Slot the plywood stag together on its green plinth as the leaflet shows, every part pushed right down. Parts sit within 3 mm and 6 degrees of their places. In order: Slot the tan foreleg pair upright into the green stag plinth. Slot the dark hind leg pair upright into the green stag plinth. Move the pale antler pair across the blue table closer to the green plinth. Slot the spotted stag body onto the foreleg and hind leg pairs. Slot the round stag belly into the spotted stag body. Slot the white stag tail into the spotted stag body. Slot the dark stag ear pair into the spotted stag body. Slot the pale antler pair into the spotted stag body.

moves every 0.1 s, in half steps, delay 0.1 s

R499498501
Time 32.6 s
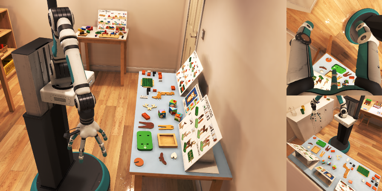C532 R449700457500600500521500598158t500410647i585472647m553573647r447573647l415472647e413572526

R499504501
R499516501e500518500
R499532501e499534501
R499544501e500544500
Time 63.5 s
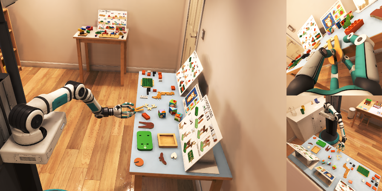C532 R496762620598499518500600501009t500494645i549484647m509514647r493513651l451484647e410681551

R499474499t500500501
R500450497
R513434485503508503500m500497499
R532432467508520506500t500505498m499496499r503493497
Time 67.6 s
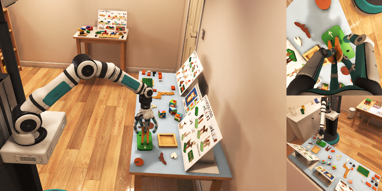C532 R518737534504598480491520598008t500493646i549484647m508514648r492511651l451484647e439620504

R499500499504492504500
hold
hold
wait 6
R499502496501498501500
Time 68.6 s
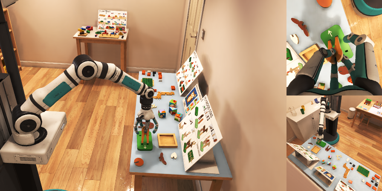C532 R518737534502598483486517597008t500493646i549484647m508514648r492511651l451484647e440620503

R499508493501496501500
R497508494
R497506497500498500500
R499504499503500500500
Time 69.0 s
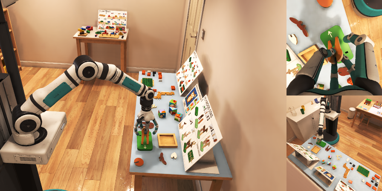C532 R518739533502599483484517597008t500493646i549484647m508514648r492511651l451484647e441621503

R499500499507500502500
R499498496517500503500
R500498494525500503500
R499496490528500503500
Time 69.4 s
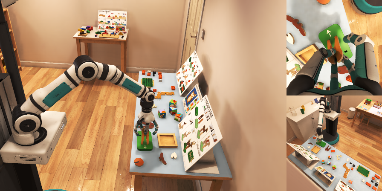C532 R518739533500600492483508598008t500493646i549484647m508514648r492511651l451484647e441620501

R497496486528500503500t500500499
R500496483527500502500t500500498
R500498480523500500500
R498500480520500500500t500504497
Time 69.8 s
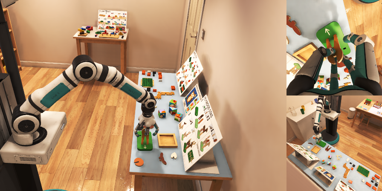C532 R518739531498599512483488598009t500491646i549484647m508514648r492510651l451484647e442617494

R499500482517500500500t500506497
R497502483t500510496
R497504486501500499500
R499504487500502497500
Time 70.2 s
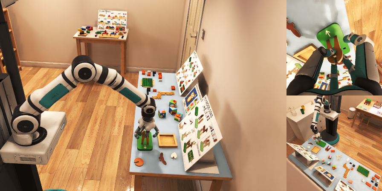C532 R518740528498598521483479596008t500493646i549484647m508514648r492510651l451484647e442616490

R499504490501502499500
R499504493501500499500
hold
R499500499
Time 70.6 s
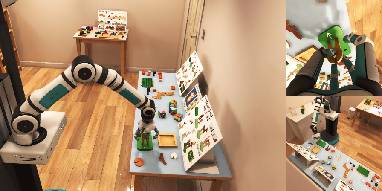C532 R518741526500598522483479596008t500493646i549484647m508514648r492511651l451484647e442616489

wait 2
Rt500491500m504506500r496506501
Rm505505500
Rt500491500m506505500
Rt500491500m505505499r496505500
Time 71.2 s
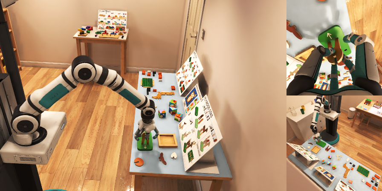C532 R518741526500598522483479596017t500487646i549484647m511517648r490514651l451484647e442616489

Rt500496500m504505499r496505500
Rt500499501m504506499r496505500
Rm503504500r496506500
Rr496506500
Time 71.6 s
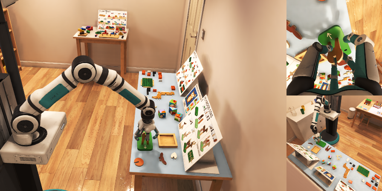C532 R518741526500598522483479596031t500481646i549484647m516522647r486520651l451484647e442616489

Rr496505499
Rr496505499
Rr496505499
Rr498502498
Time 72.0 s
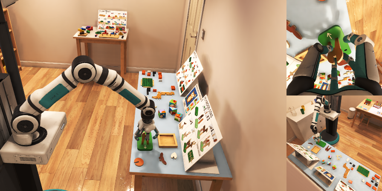C532 R518741526500598522483479596037t500482647i549484647m517525647r482526651l451484647e442616489

Rr500499498
R497494500r502497498
R497468500r502498498
R500442503
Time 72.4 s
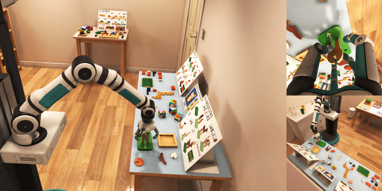C532 R518740527500598522484479596038t500482647i549484647m517525647r481526648l451484647e441614489

R505430526496502501500r501499499
R513436557493506504500
R520466592489510505500
R519500615487512507500
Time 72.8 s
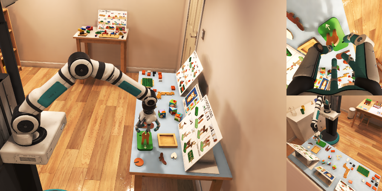C532 R521727535499598518487482598037t500482647i549484647m517525647r482525647l451484647e440615494

R510518626487514504500
R502522623486514500500
R492524613486514497500
R487528599489514497500
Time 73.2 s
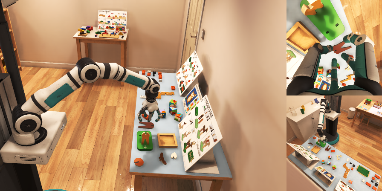C532 R523731562498600507498493600037t500482647i549484647m517525647r482525647l451484647e443631511

R486532575492512497500
R488536551494510497500
R491532528497506497500
R494524511
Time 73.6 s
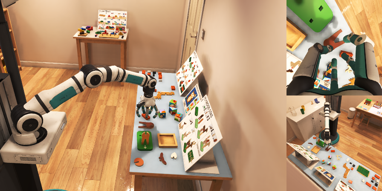C532 R520738577499600500506500600037t500482647i549484647m517525647r482525647l451484647e443640518

R496512501
hold
hold
hold
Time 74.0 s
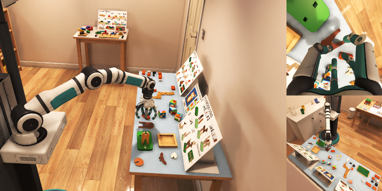C532 R520742578500600500506500600037t500482647i549484647m517525647r482525647l451484647e443643520

Rt500489500i513496500m505507500r495507500l487496500
Rt500490498i514496500l486495500
Rt500489499i515495500m505507500r495507500l485495500
Rt500485500i515495498m506508500r494508500l485495498
